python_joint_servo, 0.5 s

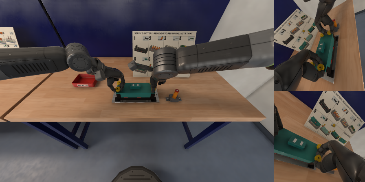R joints 135 27 -116 113 78 -73 98, 509 -84 85, -1 0 -100, 98 -20 -1, 17, tips 17 30 124, 24 62 125, 6 62 125, -10 40 58, -21 40 53. L joints 128 44 -112 109 100 -46 13, 509 101 84, 1 0 -100, -65 76 0, 17, tips 15 -29 124, 24 -62 126, 6 -61 125, -10 -40 58, -21 -40 53. Torso joints 180. Base. Head 0 36. Camera 166 2 413, 70 0 -71, 0 -100 0
right.servo_j([2.356, 0.469, -2.022, 1.972, 1.366, -1.273, 1.709])
right.gripper.move(0.017)
right.move_thumb(0.017, 0.030, 0.124)
right.move_index(0.024, 0.062, 0.125)
right.move_middle(0.006, 0.062, 0.125)
right.move_ring(-0.010, 0.040, 0.058)
right.move_little(-0.021, 0.040, 0.053)
left.servo_j([2.242, 0.769, -1.961, 1.896, 1.751, -0.803, 0.233])
left.gripper.move(0.017)
left.move_thumb(0.015, -0.029, 0.124)
left.move_index(0.024, -0.062, 0.126)
left.move_middle(0.006, -0.061, 0.125)
left.move_ring(-0.010, -0.040, 0.058)
left.move_little(-0.021, -0.040, 0.053)
torso.move(0.180)
base.move(0.000, 0.000, 0.000)
head.move(0.002, 0.621)

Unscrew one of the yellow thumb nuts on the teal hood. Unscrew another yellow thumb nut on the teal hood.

right.servo_j([2.256, 0.716, -1.953, 1.945, 1.548, -0.861, 0.657])
right.gripper.move(0.002)
right.move_thumb(0.016, 0.050, 0.117)
right.move_index(0.023, 0.053, 0.122)
right.move_middle(0.005, 0.054, 0.121)
right.move_ring(-0.011, 0.042, 0.056)
right.move_little(-0.021, 0.041, 0.052)
left.servo_j([2.360, 0.585, -2.034, 2.023, 1.327, -1.139, 1.472])
left.gripper.move(0.002)
left.move_thumb(0.018, -0.049, 0.117)
left.move_index(0.022, -0.050, 0.122)
left.move_middle(0.006, -0.053, 0.121)
left.move_ring(-0.011, -0.042, 0.057)
left.move_little(-0.021, -0.042, 0.051)
